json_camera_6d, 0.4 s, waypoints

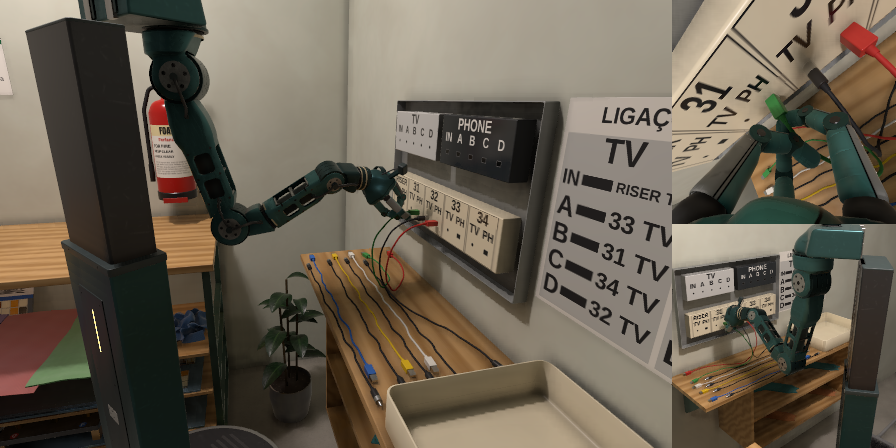R 190 -23 1048, 71 63 31, -58 78 -25, 10, tips 0 30 106, 7 4 145, -2 1 143. Base. Camera 493, 1 -95 -30
{"arm": {"position": [0.190, -0.023, 1.048], "rotation": [0.400, 0.001, -0.916, -0.576, 0.778, -0.251], "gripper": 0.010, "thumb": [0.000, 0.030, 0.106], "index": [0.007, 0.004, 0.145], "middle": [-0.002, 0.001, 0.143]}, "base": [0.000, 0.000, 0.000]}

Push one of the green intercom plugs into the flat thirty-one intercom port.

{"arm": {"position": [0.190, -0.030, 1.047], "rotation": [0.400, -0.003, -0.917, -0.570, 0.783, -0.251], "gripper": 0.019, "thumb": [0.000, 0.029, 0.105], "index": [-0.007, -0.005, 0.137], "middle": [0.013, -0.008, 0.129]}, "base": [0.000, 0.000, 0.000]}
